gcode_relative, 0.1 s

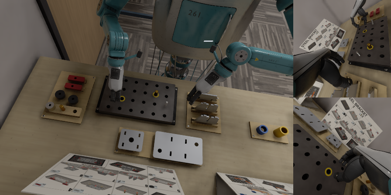R 366 -290 88, 1 2 -100, 100 -1 1, 36, tips 15 21 125, 21 72 126, 4 72 125. L 348 32 140, 0 0 -100, -76 65 0, 57, tips 15 -11 125, 24 -83 125, 6 -83 125. Base. Camera 766 -187 800, -49 2 -87, -12 99 10

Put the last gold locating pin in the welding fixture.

T1 G91 G1 X9.4 Y-21.3 Z-1.3 A0.0 B0.0 C0.0 S36.0
T2 G91 G1 X0.0 Y0.0 Z0.0 A0.0 B0.0 C0.0 S56.7
